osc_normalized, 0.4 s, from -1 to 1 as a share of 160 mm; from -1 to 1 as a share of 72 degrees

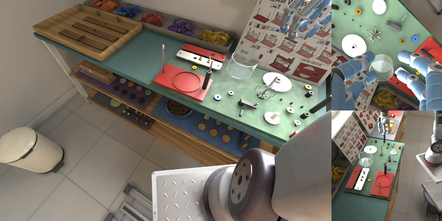R 685 -219 312, 2 0 -100, -12 99 0, 35, tips 19 -26 147, 18 25 147, -18 25 147, -18 -25 147. Head -5 56. Camera 301 184 534, 55 -5 -83, -9 -100 0

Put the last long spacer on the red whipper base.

[-0.183, -0.497, -0.238, 0.000, 0.003, 0.003, 0.45, 0.000, 0.000, 0.000, 0.000, 0.000, 0.000, 0.000, 0.000, 0.000, 0.000, 0.000, 0.000, 0.000, 0.000]
